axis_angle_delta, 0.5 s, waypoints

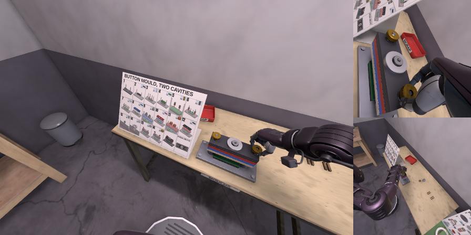R 456 -124 157, 2 0 -100, 72 70 1, 14, tips 13 22 104, 12 60 105, 5 38 52, -8 36 47, -18 36 43. Base. Camera 123 31 562, 63 30 -72, 43 -90 0

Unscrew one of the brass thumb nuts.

position: 0.0 0.0 0.0; rotation: 0.39 0.66 -0.64 1.0; gripper: 1.8; thumb: 0.0 -0.3 0.0; index: 0.0 0.4 0.0; middle: 0.0 0.0 0.0; ring: 0.0 0.0 0.0; little: 0.0 0.0 0.0
base: 0.0 0.0 0.0
